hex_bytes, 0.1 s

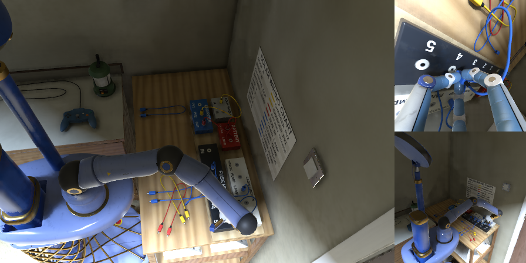R 149 1236 485, -21 80 56, -12 -59 79, 6, tips 0 -8 144, 12 4 145, -12 4 145. Base. Camera 2098, 3 83 56, 100 -4 0

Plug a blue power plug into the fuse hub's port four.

7F37F17FD81F7F87FEF2A800800800800800800800800800800800800
